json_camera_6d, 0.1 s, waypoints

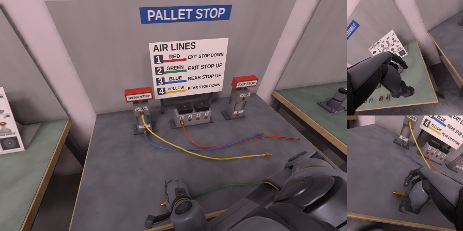R -16 306 548, -19 72 67, 1 -68 74, 16, tips 17 24 108, 26 69 109, 6 44 75, -13 40 67. L -512 189 284, 0 74 67, 47 59 -65, 38, tips 17 -9 123, 27 -84 125, 6 -44 75, -13 -40 67. Base. Head -28 42. Camera 619, 0 -74 -67
{"right": {"position": [-0.016, 0.306, 0.548], "rotation": [-0.981, -0.152, -0.122, 0.014, -0.677, 0.736], "gripper": 0.016, "thumb": [0.017, 0.024, 0.108], "index": [0.026, 0.069, 0.109], "middle": [0.006, 0.044, 0.075], "ring": [-0.013, 0.040, 0.067]}, "left": {"position": [-0.512, 0.189, 0.284], "rotation": [0.880, -0.315, 0.354, 0.474, 0.589, -0.655], "gripper": 0.038, "thumb": [0.017, -0.009, 0.123], "index": [0.027, -0.084, 0.125], "middle": [0.006, -0.044, 0.075], "ring": [-0.013, -0.040, 0.067]}, "base": [0.000, 0.000, 0.000], "head": [-0.489, 0.732]}

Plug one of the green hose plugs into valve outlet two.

{"right": {"position": [-0.015, 0.308, 0.550], "rotation": [-0.981, -0.152, -0.121, 0.014, -0.677, 0.736], "gripper": 0.016, "thumb": [0.017, 0.024, 0.108], "index": [0.026, 0.069, 0.109], "middle": [0.006, 0.043, 0.075], "ring": [-0.013, 0.040, 0.067]}, "left": {"position": [-0.513, 0.190, 0.284], "rotation": [0.880, -0.311, 0.359, 0.475, 0.590, -0.654], "gripper": 0.038, "thumb": [0.017, -0.009, 0.123], "index": [0.027, -0.084, 0.125], "middle": [0.006, -0.044, 0.075], "ring": [-0.013, -0.040, 0.066]}, "base": [0.000, 0.000, 0.000], "head": [-0.475, 0.735]}
